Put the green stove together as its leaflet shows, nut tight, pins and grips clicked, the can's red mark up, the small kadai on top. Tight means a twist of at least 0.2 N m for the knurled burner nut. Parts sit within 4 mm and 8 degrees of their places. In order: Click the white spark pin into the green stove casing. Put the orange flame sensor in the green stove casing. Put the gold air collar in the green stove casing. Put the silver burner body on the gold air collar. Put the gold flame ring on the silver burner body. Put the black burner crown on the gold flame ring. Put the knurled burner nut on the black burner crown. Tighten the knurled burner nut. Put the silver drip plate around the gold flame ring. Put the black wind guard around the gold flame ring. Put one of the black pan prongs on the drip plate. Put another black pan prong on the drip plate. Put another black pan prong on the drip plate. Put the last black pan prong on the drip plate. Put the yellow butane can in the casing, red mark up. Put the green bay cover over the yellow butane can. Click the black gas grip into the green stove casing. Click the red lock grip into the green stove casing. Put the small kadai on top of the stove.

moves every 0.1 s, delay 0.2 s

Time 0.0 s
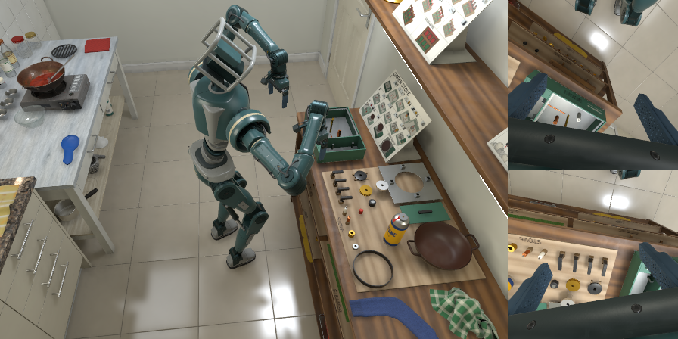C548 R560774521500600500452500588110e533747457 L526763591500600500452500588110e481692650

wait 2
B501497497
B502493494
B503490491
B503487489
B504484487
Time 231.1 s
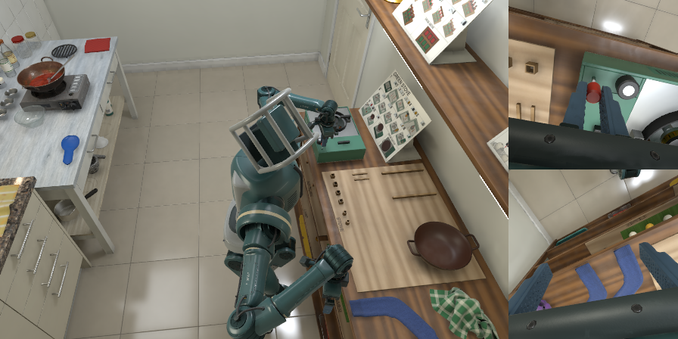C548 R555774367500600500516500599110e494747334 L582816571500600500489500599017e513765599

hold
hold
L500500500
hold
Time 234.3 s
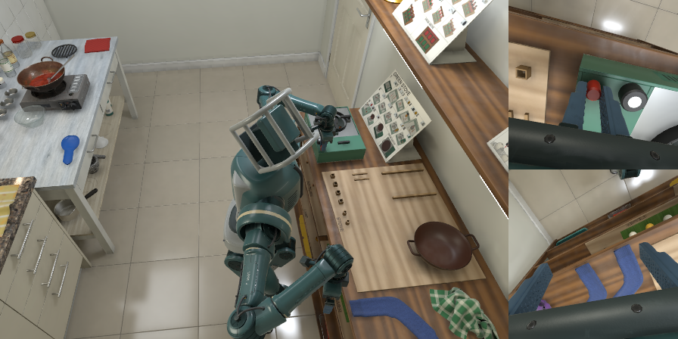C548 R555774367500600500516500599110e494747334 L582821570500600500489500599022e513763599

hold
hold
hold
L499492500e499505499
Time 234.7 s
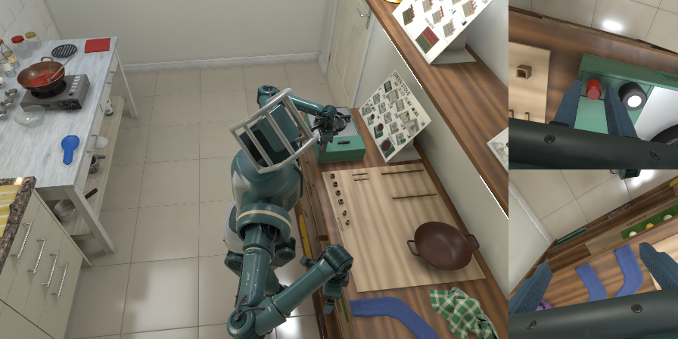C548 R555774367500600500516500599110e494747334 L582821570500600500489500599030e513763599

L500483499499500500503
L506476491498499499500
L513474481497498499497
L523480468495498500500
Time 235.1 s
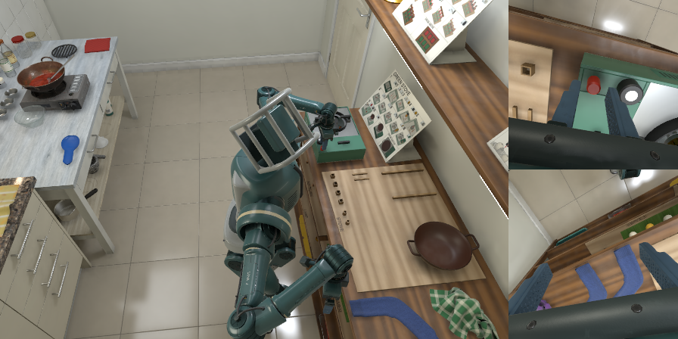C548 R555774367500600500516500599110e494747334 L583815569500600499489501599033e514764599

L529490458493497500500
L533497452493496499500
L534500451492494498500
L534501450492493498500
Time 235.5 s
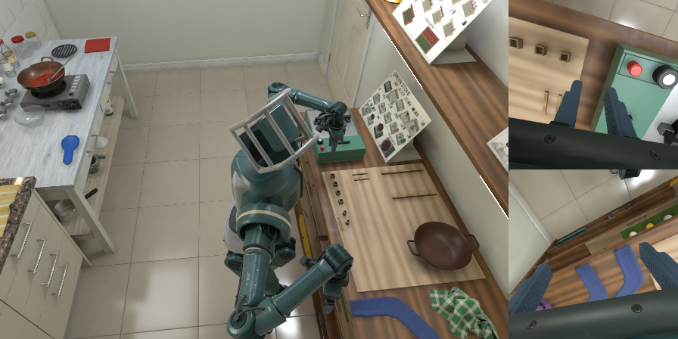C548 R555774367500600500516500599110e494747334 L594810553501600491485509598029e531758600

L533501451492492498500
L534501452492492498500
L536501453492491498500e546484482
L536501451492490497500e544483479
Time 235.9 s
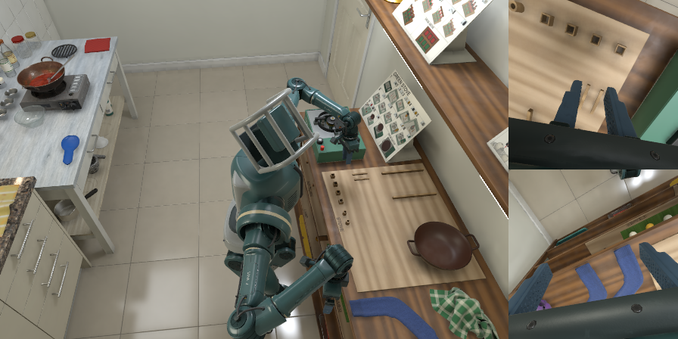C548 R555774367500600500516500599110e494747334 L608810533505598480474520595029e552751596

L536500450492489496500
L535501451492489496500
L534501451492489496500
L534503453493489496500
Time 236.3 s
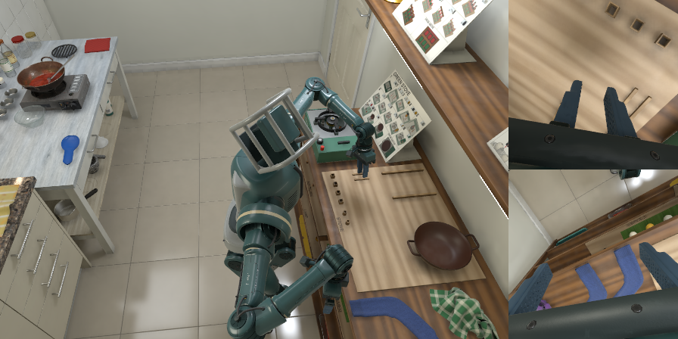C548 R555774367500600500516500599110e494747334 L622810512512595471462531587029e570745586

L535504454493488496500
L537504453493488495500e532499466
L537503453493488494500e530498463
L537504452493488494500
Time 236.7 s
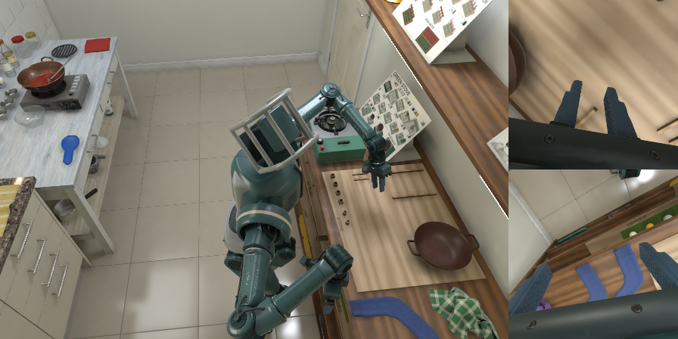C548 R555774367500600500516500599110e494747334 L636811492522591465450541576029e584744572

L537504453493488494500
L538505453494488494500
L538506454494487494500
L534510458495488494500
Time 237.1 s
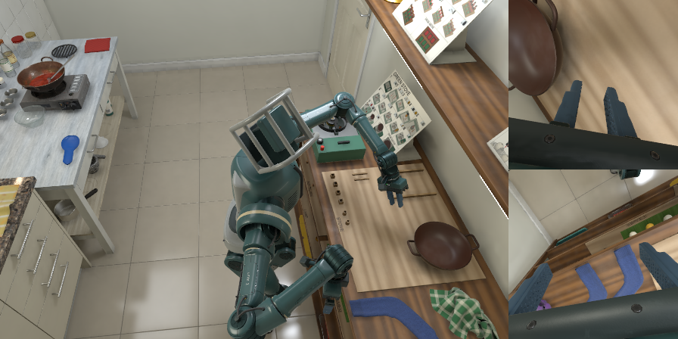C548 R555774367500600500516500599110e494748334 L651813472535586462441552563029e595746555

L529514466496490495500
L518519481497494496500
L508520494
L502514501
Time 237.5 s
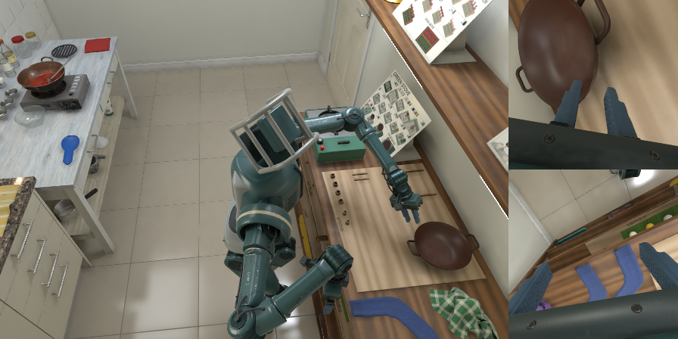C548 R555774367500600500516500599110e494748334 L662819457545581462437558551029e601751539

L501505502
hold
hold
L504507498
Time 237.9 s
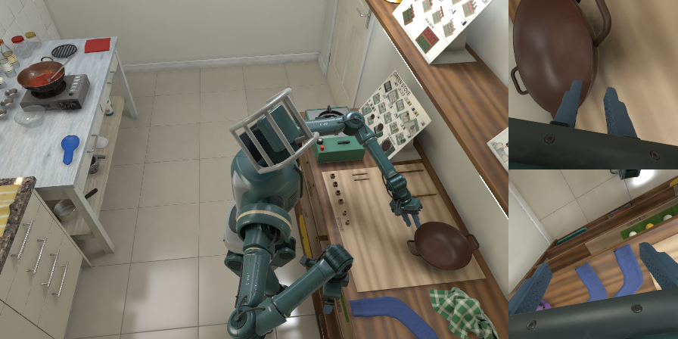C548 R555774367500600500516500599110e494748334 L663822457546581462437559550029e601753539

L507513494
L509517492e503509484
L509516492
L509515493
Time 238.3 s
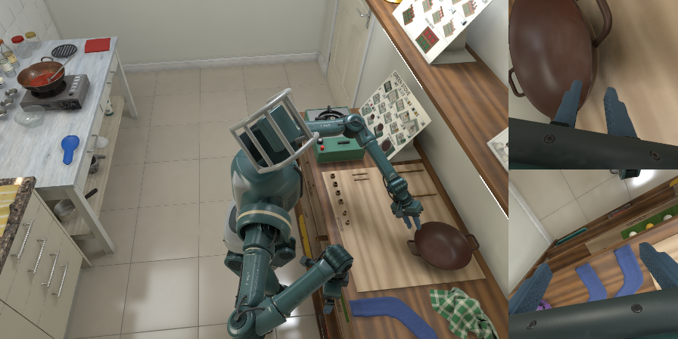C548 R555774367500600500516500599110e494748334 L665827455545581462437559550029e602756535

L509514493
L510514493
L509514493
L508515494
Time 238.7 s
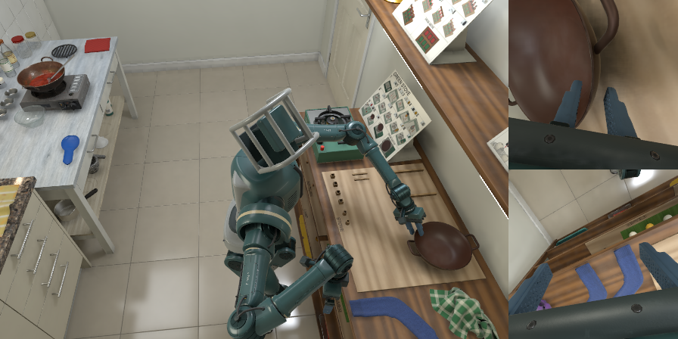C548 R555774367500600500516500599110e494747334 L669833452545581462437559551029e602760529

L507513495
L505508497
hold
hold
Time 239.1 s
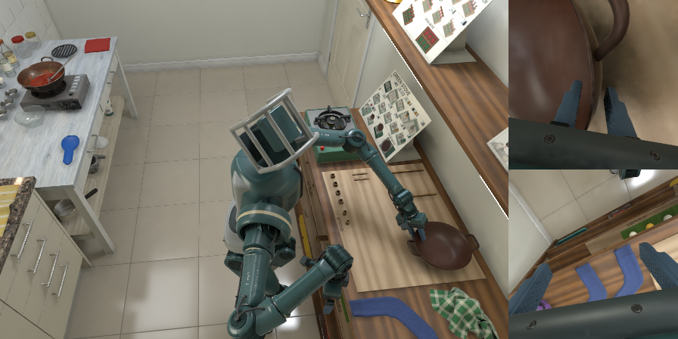C548 R555774367500600500516500599110e494747334 L672838450545581462437559551029e602765524

L500500500500500500477
hold
L500500500
hold
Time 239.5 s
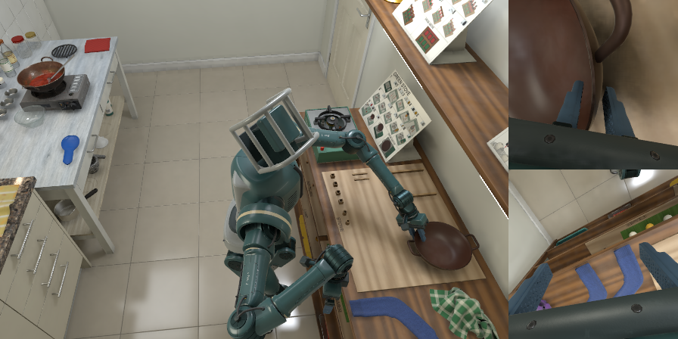C548 R555774367500600500516500599110e494747334 L672838450546581462437559551017e602765524

hold
hold
hold
hold
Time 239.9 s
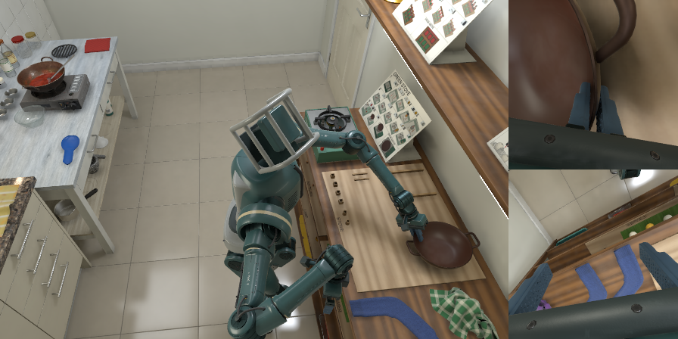C548 R555774367500600500516500599110e494748334 L672839451544582463436557551010e602766523

hold
hold
hold
hold
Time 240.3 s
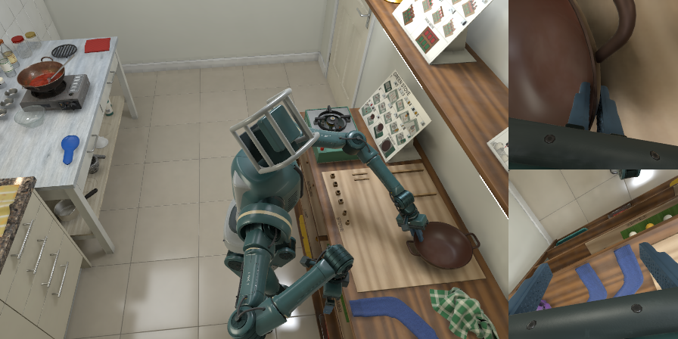C548 R555774367500600500516500599110e494748334 L672839450544582463436557552010e602766523

L501495500
L501491500
L501486500
L501482500
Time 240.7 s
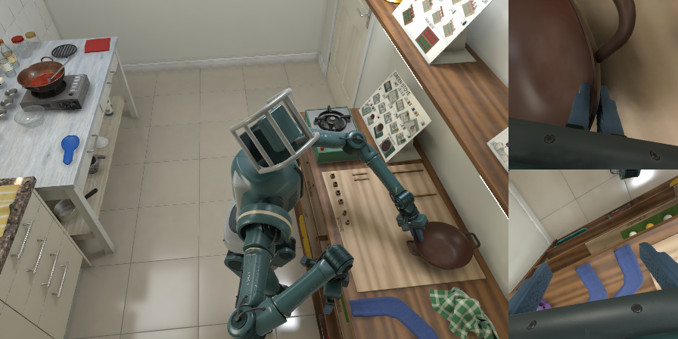C548 R556774367500600500516500599110e494747334 L672838450544582463436557552010e602765523

L500477500
L500476501498499497500
L500478501
L500486500498500497500
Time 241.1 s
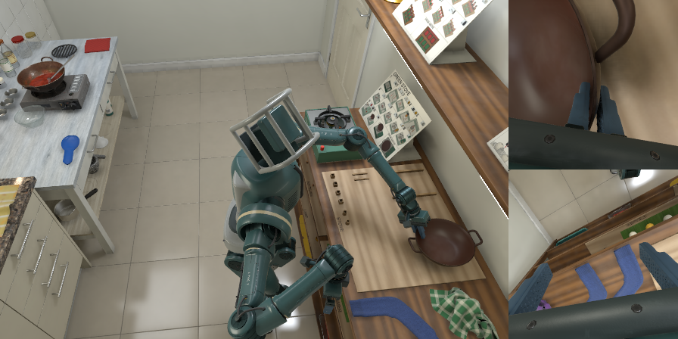C548 R556774367500600500516500599110e494747334 L672830450544582463436558551010e602760525

hold
L500497500
hold
L501497501498500497500
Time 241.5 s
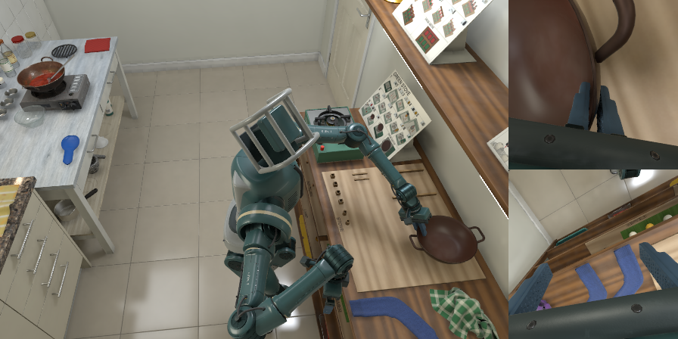C548 R556774367500600500516500599110e494747334 L671828450545581463436558551010e602759526

hold
hold
hold
hold
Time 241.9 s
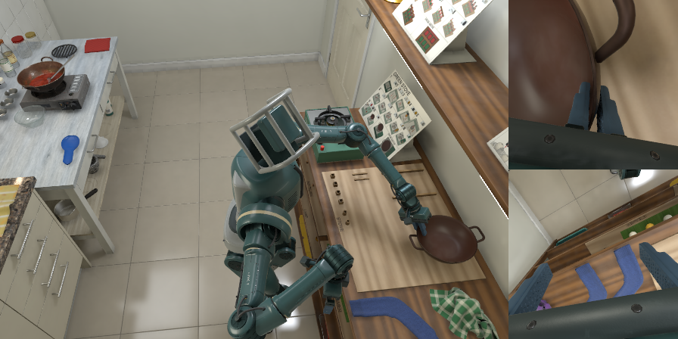C548 R555774367500600500516500599110e494747334 L671828451545581463437558551010e602759527

L501496499
L501495499
hold
hold
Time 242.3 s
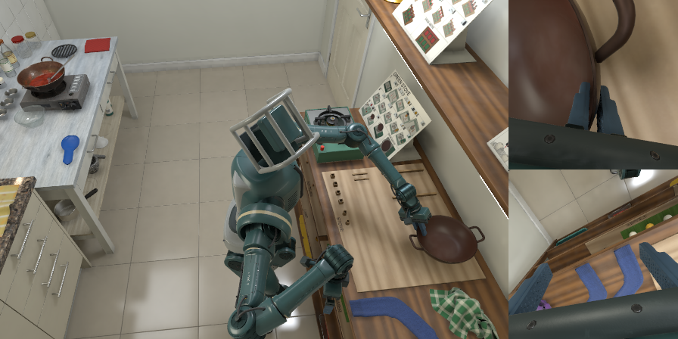C548 R555774367500600500516500599110e494747334 L671827451545581463437558551010e602759527

hold
L499489503
L496481508
L489480522
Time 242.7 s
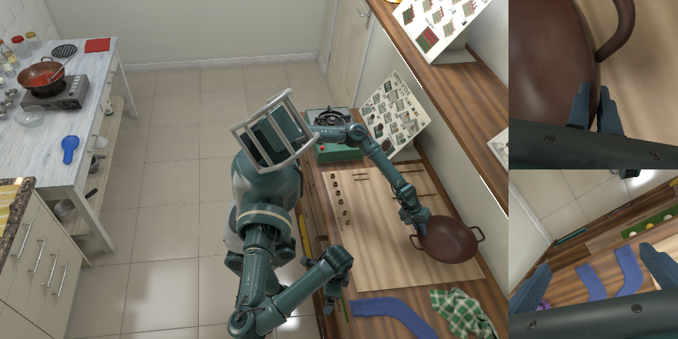C548 R556774367500600500516500599110e494747334 L671827451545581463437558551010e602758527

L480485536
L474487547498499499500
L472486548498498499500e485481550
L472487550499496499500e481483548
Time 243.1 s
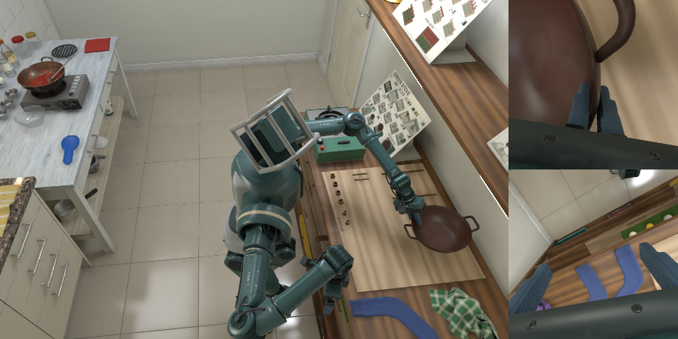C548 R556774367500600500516500599110e494747334 L664820464546581463437559550010e600751544

L472487551499496499500e476489549
L473488552499494499500e473495547
L474488552499493499500e470496544
L473488552499492499500e465500544
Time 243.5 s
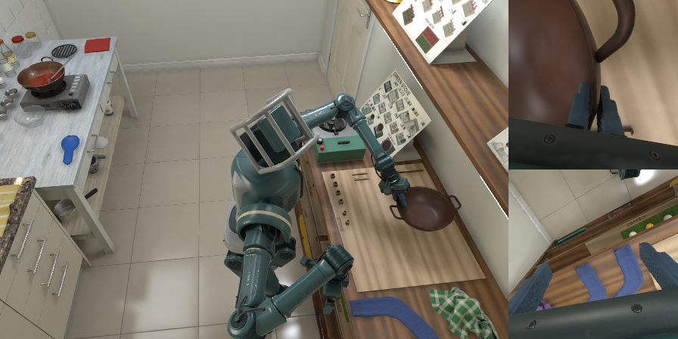C548 R556774367500600500516500599110e494748333 L653816485547582466433558546011e590746564

L471488552499491499500
L471488553499489499500
L472488553499488499500
L472488553499486499500
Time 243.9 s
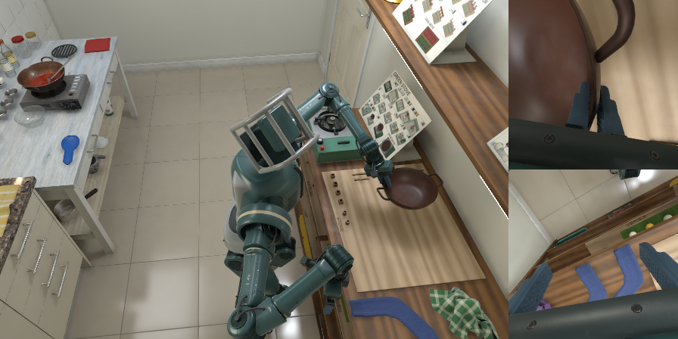C548 R555774367500600500516500599110e494747334 L641812507550582473427557537011e574746582

L472489553500485499500
L473490553500484499500
L473492553499482499500
L472492554499481499500
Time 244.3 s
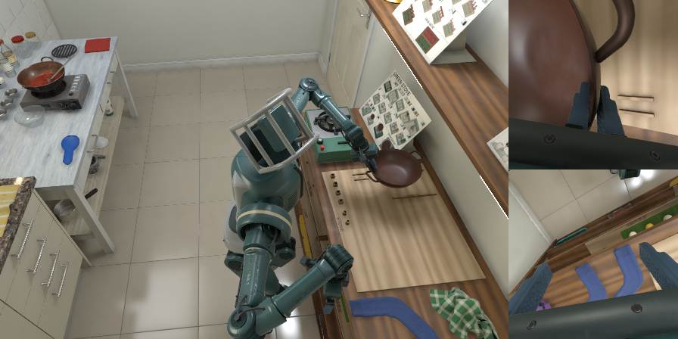C548 R555774368500600500516500599110e494747334 L630808529553583484419555521011e554751595

L471492554500480499500
L471492554500479499500e449520505
Re499498499 L471491553500478499500e452521501
L472490553501478499500e455520497
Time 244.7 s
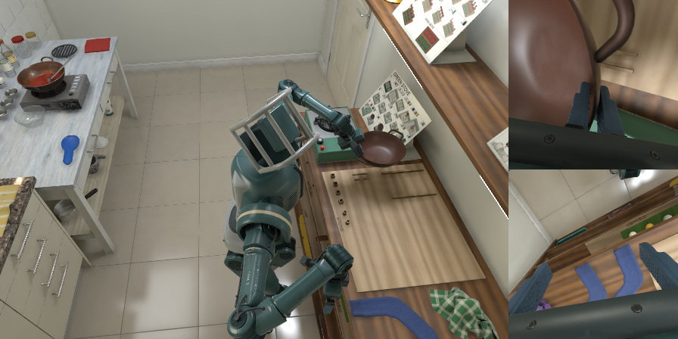C548 R555774368500600500516500599110e495749333 L619806551554584499416554496011e532758600

Re496490500 L473487554500477498500e459517495
L470491556500475499500e460517492
L470491555501475498500e465515491
Re500500499 L469492554501475499500e468513490
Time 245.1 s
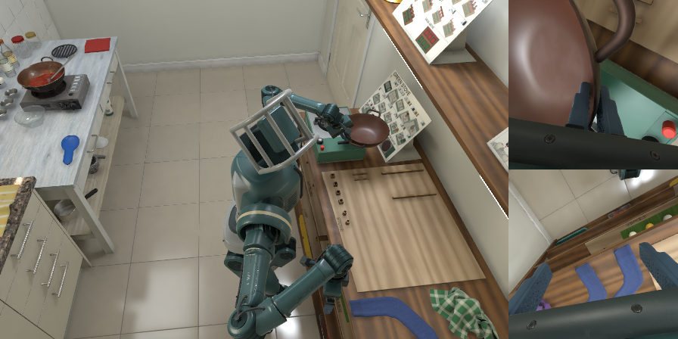C548 R555774368500600500516500599110e494747334 L607803573550585516421552468010e514765599

L469492553501475499500e472511489
L469491554501474498500e477506489
Re500500500 L469496551501475499500e480506490
L479504535502483499500e487505492
